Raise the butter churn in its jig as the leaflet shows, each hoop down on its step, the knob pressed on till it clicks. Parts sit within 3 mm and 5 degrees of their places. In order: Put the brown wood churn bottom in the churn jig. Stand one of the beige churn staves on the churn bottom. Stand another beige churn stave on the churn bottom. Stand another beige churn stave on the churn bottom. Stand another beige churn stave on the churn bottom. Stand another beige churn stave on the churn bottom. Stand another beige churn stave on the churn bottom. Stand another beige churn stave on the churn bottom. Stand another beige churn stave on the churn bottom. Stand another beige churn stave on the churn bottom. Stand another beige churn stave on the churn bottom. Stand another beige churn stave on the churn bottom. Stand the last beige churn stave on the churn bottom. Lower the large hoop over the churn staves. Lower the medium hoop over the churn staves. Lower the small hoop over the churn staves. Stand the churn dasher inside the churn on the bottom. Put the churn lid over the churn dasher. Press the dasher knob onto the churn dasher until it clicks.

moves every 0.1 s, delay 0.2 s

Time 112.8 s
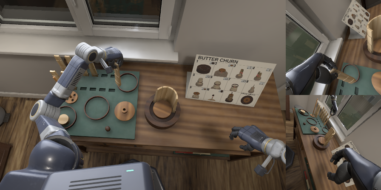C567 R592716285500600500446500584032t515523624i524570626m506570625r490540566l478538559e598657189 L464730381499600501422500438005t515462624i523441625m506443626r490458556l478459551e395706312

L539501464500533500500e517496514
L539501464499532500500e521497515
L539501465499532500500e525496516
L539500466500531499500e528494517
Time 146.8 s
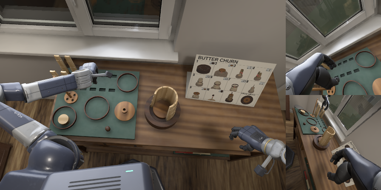C567 R592715285500600500446500584032t515523624i524570626m506570625r490540566l478538559e598657189 L429733370500600500511500401032t514477624i523430626m507430626r490460566l479461560e373649302

L442502520501507500500e491494480
L442502519500507500500e494497486
L444503519500507500500
L449503518501507500500
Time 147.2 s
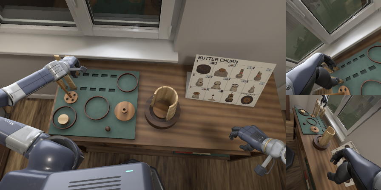C567 R592715285500600500446500584032t515523624i524570626m506570625r490540566l478538559e598657189 L407735378500600500503500400032t514477624i523430626m507430626r490460566l479461560e369646294

L463508512500505500500
L479512506
L491509502500501501500
hold
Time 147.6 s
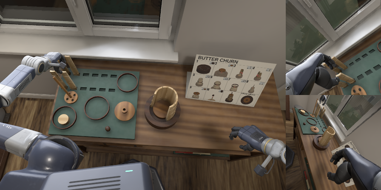C567 R591715285500600500446500584032t515523624i524570626m506570625r490540566l478538559e598657189 L388738385501600499495499400032t514477624i523430626m507430626r490460566l479461560e365654290

hold
L501499498
hold
hold
